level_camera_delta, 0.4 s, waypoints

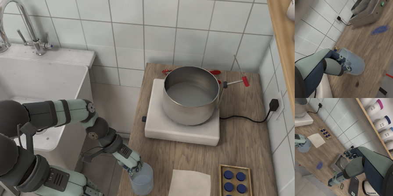R -153 569 198, 0 100 0, 99 0 -15, 81, tips 13 -10 103, 18 89 104, 3 90 105, -11 90 102. L -59 857 373, 12 99 -7, -87 14 47, 0, tips 14 -30 105, 22 -42 105, 4 -41 104, -10 -46 103. Camera 958, -1 78 63, 100 1 0

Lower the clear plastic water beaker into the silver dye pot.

R500418500500500500500 L500417500500500500501t501475489i494513494m500502499r500506497
